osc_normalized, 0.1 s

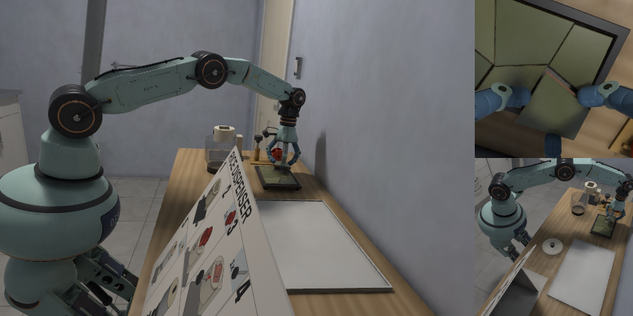R 581 271 43, -5 -9 -99, 16 98 -10, 52, tips 0 -33 139, 30 16 136, -30 16 137. Base. Camera 322 -802 419, 8 95 -32, 100 -6 7

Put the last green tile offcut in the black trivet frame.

[0.000, 0.000, -0.009, 0.000, 0.000, 0.000, 0.48, 0.000, 0.000, 0.000, 0.000, 0.000, 0.000, 0.000, 0.000, 0.000, 0.000, 0.000, 0.000]
